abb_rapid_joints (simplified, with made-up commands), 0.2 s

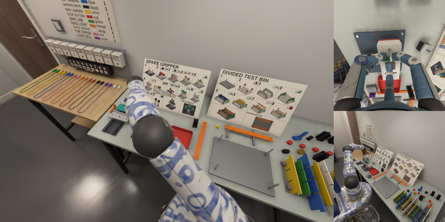R joints -74 51 -40 69 30 69 69, 419 455 878, 5 -1 -100, 83 -55 4, 14, tips 0 -15 145, 11 6 145, -15 9 146. Torso joints 455. Base. Camera 14 178 1477, 63 22 -75, 33 -94 0
MoveAbsJ [-74.2,50.8,-40.1,69.1,29.8,68.9,69.0], v10, fine, tool0;
g_MoveTo 14.0;
Set_thumb [0.0,-14.6,145.0];
Set_index [11.0,5.8,144.6];
Set_middle [-15.3,9.4,145.8];
Set_torso [455.0];
Set_base [0.0,0.0,0.0];

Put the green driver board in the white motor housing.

MoveAbsJ [-74.2,50.2,-40.3,68.4,29.4,69.9,69.3], v50, fine, tool0;
g_MoveTo 17.2;
Set_thumb [0.0,-16.9,146.1];
Set_index [12.4,6.8,145.6];
Set_middle [-14.8,8.5,145.9];
